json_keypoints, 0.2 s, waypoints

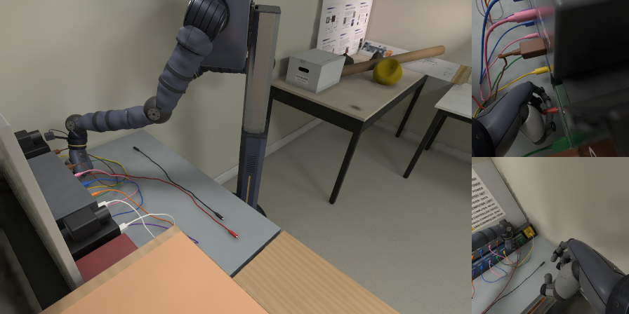R 280 -123 223, 3 85 -53, 100 -4 0, 15, tips 17 25 106, 18 68 107, 6 44 74, -10 40 66, -21 39 59. L 564 361 49, 58 12 -81, 74 -49 46, 0, tips 14 -35 106, 20 -56 108, 7 -45 62, -10 -43 56, -22 -42 51. Base. Camera -91 1106 786, 4 -81 -59, -99 -9 6
{"right": {"points": [276.0, -224.6, 286.6, 262.2, -122.4, 222.7, 297.5, -123.7, 222.8], "thumb": [17.4, 25.4, 106.2], "index": [17.6, 67.8, 107.4], "middle": [6.3, 43.6, 74.0], "ring": [-9.8, 40.2, 65.8], "little": [-21.0, 39.4, 59.1]}, "left": {"points": [494.4, 346.3, 146.1, 571.3, 355.7, 53.9, 556.5, 365.5, 44.7], "thumb": [14.2, -35.4, 105.7], "index": [20.1, -55.7, 107.8], "middle": [6.8, -45.0, 62.4], "ring": [-10.0, -42.8, 55.9], "little": [-22.0, -41.7, 50.8]}, "base": [0.0, 0.0, 0.000]}

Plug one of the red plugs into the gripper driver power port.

{"right": {"points": [276.8, -223.3, 286.6, 263.1, -121.3, 222.5, 298.5, -122.6, 222.6], "thumb": [18.0, 25.4, 106.6], "middle": [6.3, 43.5, 73.3], "ring": [-9.8, 40.1, 65.8], "little": [-21.5, 39.4, 58.5]}, "left": {"points": [500.1, 352.8, 146.8, 577.4, 362.2, 54.9, 562.7, 372.0, 45.7], "thumb": [18.8, -48.8, 98.8], "index": [21.1, -42.0, 99.5], "middle": [6.8, -45.1, 63.2], "ring": [-10.1, -43.0, 55.8], "little": [-21.7, -41.7, 50.7]}, "base": [0.1, 0.0, 0.000]}
